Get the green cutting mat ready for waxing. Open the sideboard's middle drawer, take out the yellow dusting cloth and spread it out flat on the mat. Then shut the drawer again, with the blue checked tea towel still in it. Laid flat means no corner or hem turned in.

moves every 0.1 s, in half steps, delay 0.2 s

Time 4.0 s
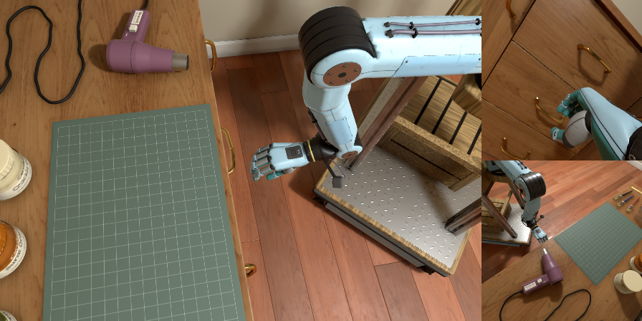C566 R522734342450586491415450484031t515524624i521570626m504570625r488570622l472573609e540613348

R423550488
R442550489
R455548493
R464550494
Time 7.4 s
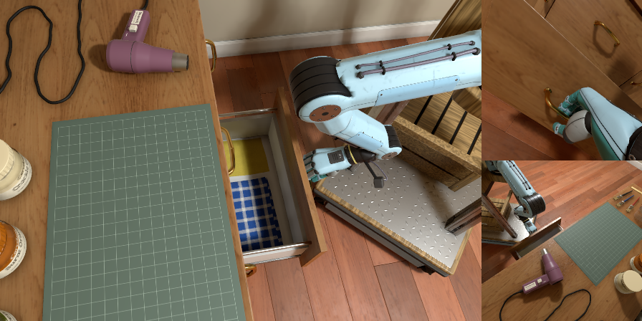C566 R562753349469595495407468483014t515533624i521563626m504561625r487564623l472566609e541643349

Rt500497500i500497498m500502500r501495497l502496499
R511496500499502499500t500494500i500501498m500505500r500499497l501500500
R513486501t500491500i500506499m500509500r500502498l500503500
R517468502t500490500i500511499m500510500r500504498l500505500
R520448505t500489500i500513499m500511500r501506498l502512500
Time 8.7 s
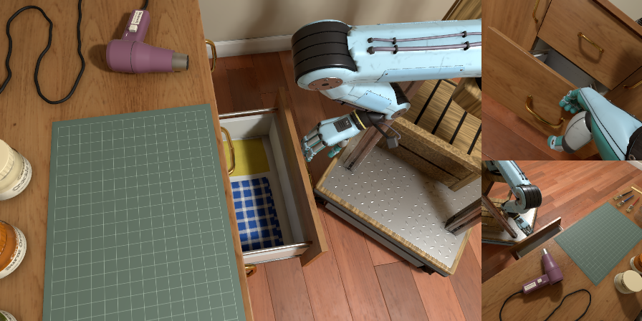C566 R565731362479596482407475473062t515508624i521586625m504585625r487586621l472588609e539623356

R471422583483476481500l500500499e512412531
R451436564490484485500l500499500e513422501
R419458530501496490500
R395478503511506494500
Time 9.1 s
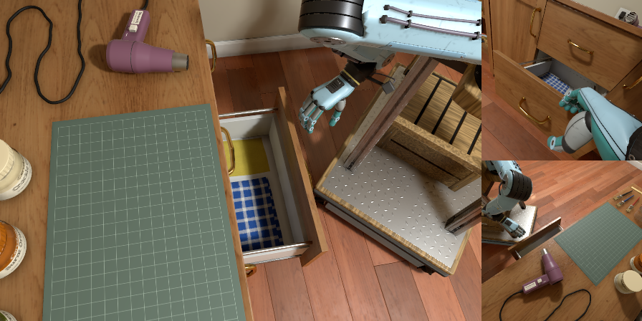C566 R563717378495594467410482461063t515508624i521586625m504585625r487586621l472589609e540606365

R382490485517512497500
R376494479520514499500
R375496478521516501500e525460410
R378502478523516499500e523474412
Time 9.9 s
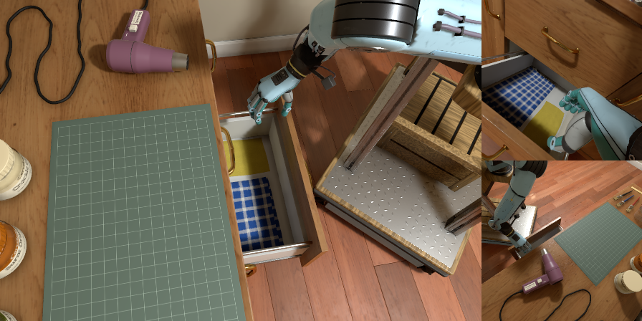C566 R525713378499599483405494468063t515508624i521586625m504585625r487586621l472588609e547589342

R464572491520518499500e500562448
Re501538470
R500510500504504501500
hold
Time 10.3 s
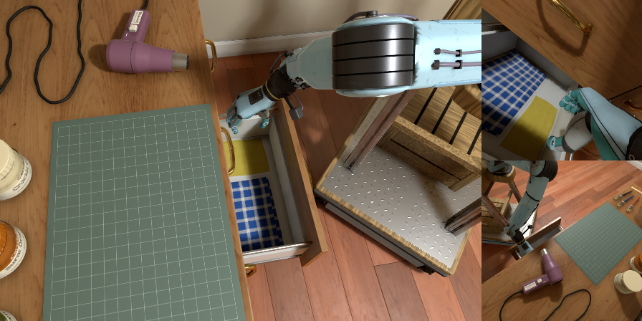C566 R513727377500600498402500481063t515508624i521586625m504585625r487586621l472588609e547600330

hold
hold
hold
hold
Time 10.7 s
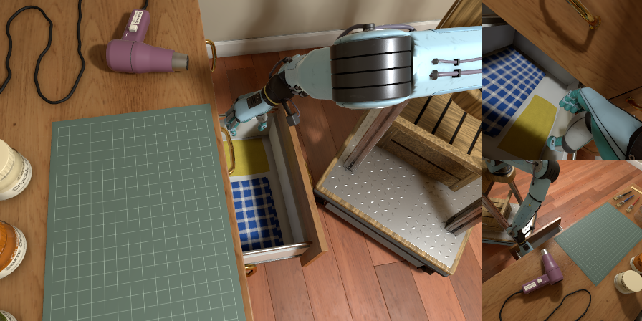C566 R512728377500600500402500483063t515508624i521586625m504585625r487586621l472588609e547602328

R503496503
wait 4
Rt500498501i499503501m500495499r500499500
Rt500492501i497510501m501479490r500484496l501493501
Rt500485500i495516500m501465472r501464481l503473497
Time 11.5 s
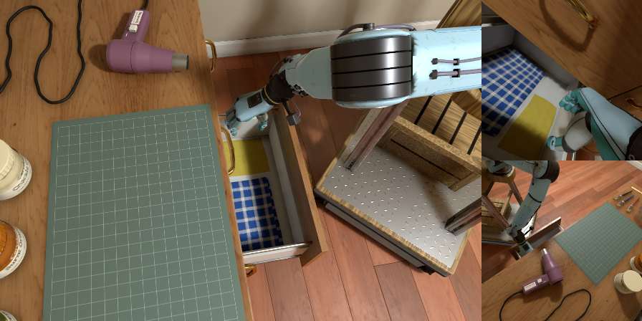C566 R512728377500600500402500483063t515508624i521586625m504585625r487586621l472588609e547601328

Rt500484498i495515498m502467457r502458457l507452475
Rt500489498i497509498m500483465r502474454l505461455
Rm501494480r501491470l503482460
Rm501498493r501499490l500499479
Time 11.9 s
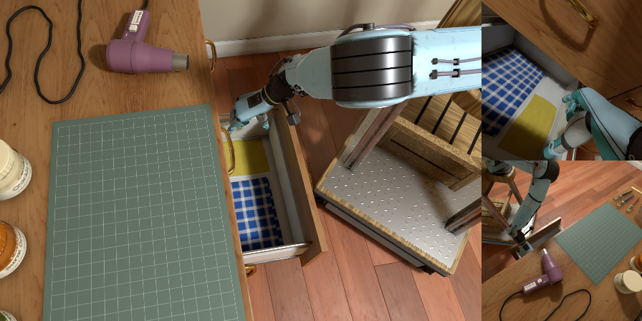C566 R512728377500600500402500483068t515492624i517603625m505547588r489543589l478546595e547601328

Rm500499496r501500498l500501494
R499504499t501501500i500498500r500500496l500501495
R484534496t500504501i499495501r500500496
R469568492t500507501i499493501
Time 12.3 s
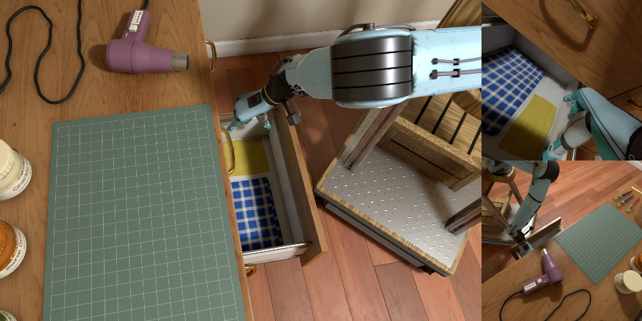C566 R512728377500600500402500483071t515488623i515605624m506544575r490540570l478538563e547601328

R457594490t500510501i500491501
R453604491t500511500i500490500e485598510
R453606491t500511500i500490500e489602509
R456604491t500505500i500495500
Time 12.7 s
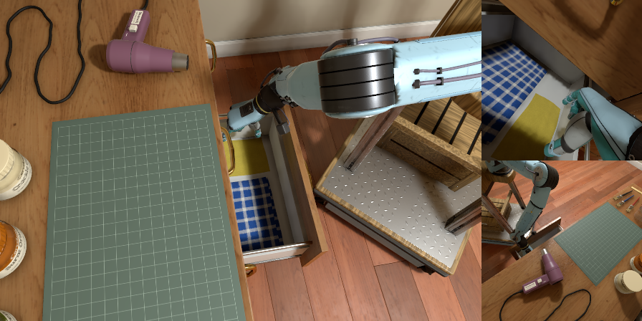C566 R507740376500600500402500483057t515498624i515595625m506544575r490540566l478539559e545610330

R462592491500500503500t500505500i500496500
R472578492t500505500i500495500m500500499
R480566495t500514500i501486500m500500497r500500498l501500498
R486560498t500501500i500499500m500499500r499500500l501500500
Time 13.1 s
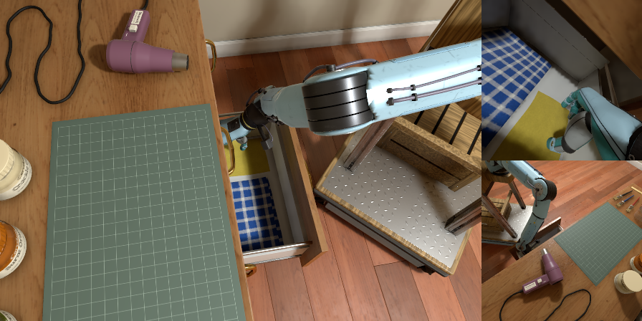C566 R499758374500600500402500483044t515506624i515587625m506544575r490540566l478539559e544627332

R493548499i500504500r500500501
R499536499r500500501l500500501
R500520500
hold
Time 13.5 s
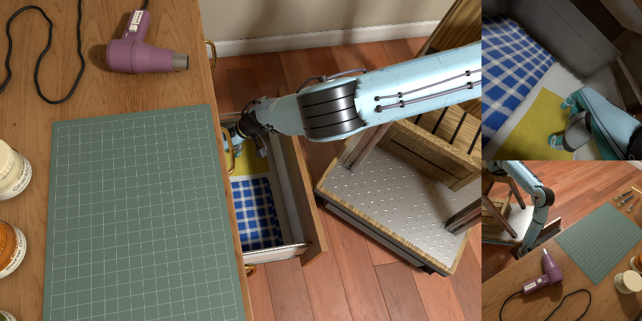C566 R497769374500600500402500483039t515510624i515584625m506543574r490540566l479539559e544637335

hold
R504508501
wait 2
R504506501
R504504501
Ri500501500
hold
Rt499500501
hold
Ri499501500
R504504501i500498500
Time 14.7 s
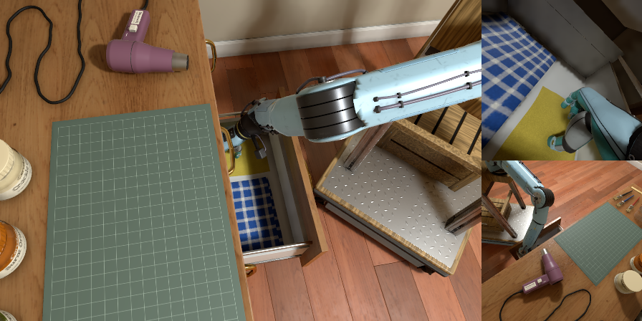C566 R496769374500600500402500483041t515508625i515585625m506543574r490540566l479539559e544638335

Rt500502499i500495500
Rt500501499i500495500
Rt500503499i500495500
Rt500505500i500495500
Rt500506500
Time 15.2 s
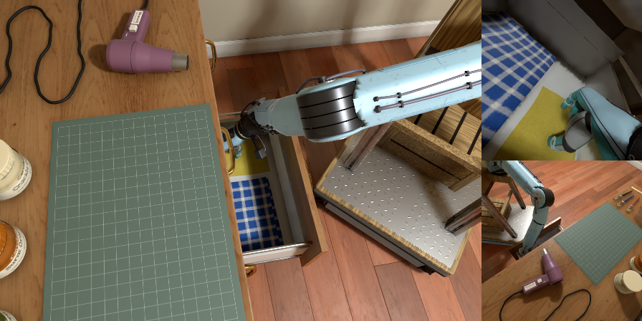C566 R496769374500600500402500483040t515509624i515583625m506543574r490540566l479539559e544638335

Ri500495500
Ri500495500
Rt500505500
Rt500505500i500495500
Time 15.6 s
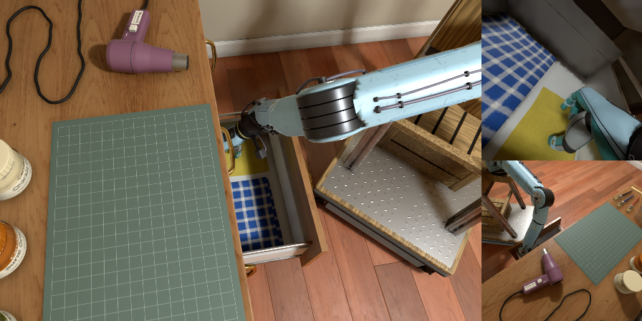C566 R497769374499600500402499483037t515510624i514581625m506543574r490540566l479539559e544638335

hold
Ri501495500
Rt501505500i501495500
Ri501495500
